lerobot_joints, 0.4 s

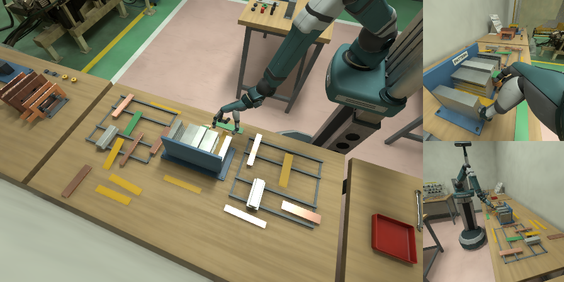R joints -42 46 113 -32 57, 488 438 116, -2 66 -75, 100 0 -2, 48, tips 17 6 122, 14 94 124, 6 43 74. Torso joints 743. Base. Camera 355 898 842, 19 -46 -87, -93 -38 -1
{"j1.pos": -42.2, "j2.pos": 46.4, "j3.pos": 113.3, "j4.pos": -32.0, "j5.pos": 56.9, "grip.pos": 50, "thumb_x.pos": 17.2, "thumb_y.pos": 5.7, "thumb_z.pos": 121.9, "index_x.pos": 14.1, "index_y.pos": 93.5, "index_z.pos": 124.1, "middle_x.pos": 5.7, "middle_y.pos": 43.3, "middle_z.pos": 74.3, "t1.pos": 743.4, "forward.pos": 0.0, "left.pos": 0.0, "turn_left.pos": 0.0}

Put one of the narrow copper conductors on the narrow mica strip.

{"j1.pos": -42.2, "j2.pos": 46.4, "j3.pos": 113.3, "j4.pos": -32.1, "j5.pos": 56.9, "grip.pos": 73, "thumb_x.pos": 14.9, "thumb_y.pos": -11.8, "thumb_z.pos": 123.3, "index_x.pos": 15.6, "index_y.pos": 106.0, "index_z.pos": 124.0, "middle_x.pos": 5.7, "middle_y.pos": 43.3, "middle_z.pos": 74.5, "t1.pos": 743.4, "forward.pos": -0.2, "left.pos": 0.0, "turn_left.pos": 0.0}
